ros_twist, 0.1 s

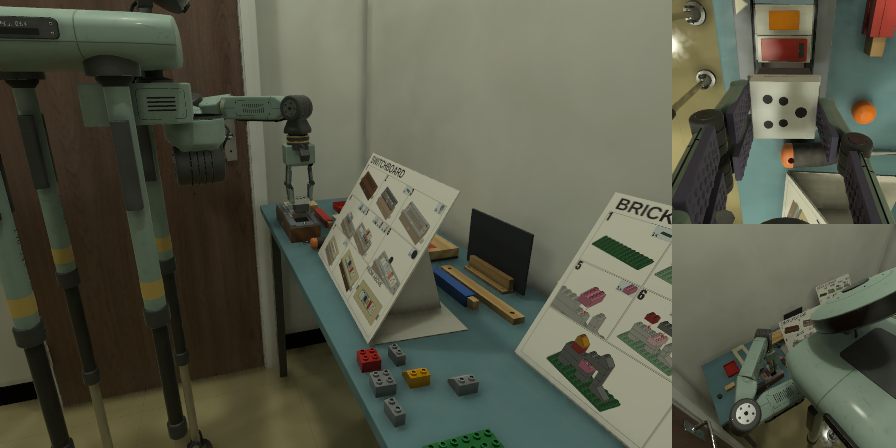R 495 120 886, 1 0 -100, 100 0 1, 44. Base. Camera 244 -1013 1184, 29 90 -32, 95 -31 -1

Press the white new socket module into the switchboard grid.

twist: {linear: {x: -0.002, y: -0.005, z: -0.007}, angular: {x: 0.00, y: 0.00, z: 0.00}}
gripper: {position: 0.030}
cmd_vel: {linear: {x: 0.000, y: 0.000}, angular: {z: 0.00}}
